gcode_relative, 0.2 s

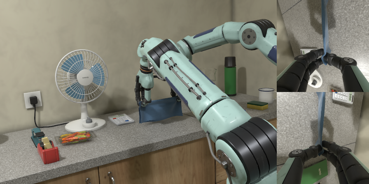R 843 -123 128, 42 -5 -91, 90 -11 42, 0, tips 0 -13 176, 15 3 178, -15 3 177. L 866 68 128, 42 -5 -91, -90 10 -42, 0, tips 0 12 176, 15 -3 178, -15 -4 178. Camera -394 722 457, 88 -44 -19, -46 -88 -7

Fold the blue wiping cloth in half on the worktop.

T1 G91 G1 X17.8 Y-1.6 Z-1.8 A-0.3 B-3.2 C-0.1 S0.0
T2 G91 G1 X17.7 Y-2.2 Z-2.2 A-0.4 B-3.1 C0.0 S0.0
